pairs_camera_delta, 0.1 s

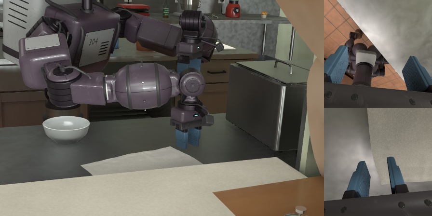R 72 96 1406, -5 96 28, -80 13 -59, 32. L 93 -125 1707, -4 96 28, -43 23 -87, 94. Camera 521, 4 -96 -28

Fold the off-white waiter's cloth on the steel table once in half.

R: position x=+8 y=+18 z=-6 rotation rx=+0.0 ry=+0.0 rz=-0.1 | L: position x=+0 y=+0 z=+0
